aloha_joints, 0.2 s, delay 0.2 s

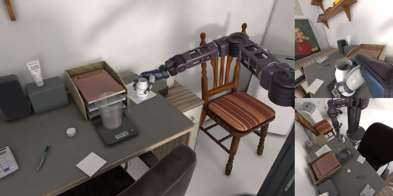R joints 74 116 -91 100 75 -11 82, 375 -583 235, 73 30 -61, 43 -90 7, 38, tips 13 14 104, 18 62 105, 3 67 105, -10 69 102, -24 62 91. Torso joints 605. Camera 762 100 752, -43 -69 -58, -85 52 0
[1.299, 2.020, -1.589, 1.753, 1.315, -0.194, 1.428, 0.48, 0.013, 0.014, 0.104, 0.018, 0.062, 0.105, 0.003, 0.067, 0.105, -0.010, 0.069, 0.102, -0.024, 0.062, 0.091, 0.605]

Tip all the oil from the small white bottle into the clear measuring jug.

[1.358, 1.814, -1.501, 1.475, 0.887, -0.465, 1.560, 0.29, 0.013, 0.031, 0.101, 0.017, 0.054, 0.104, 0.004, 0.062, 0.104, -0.010, 0.065, 0.102, -0.023, 0.061, 0.091, 0.605]
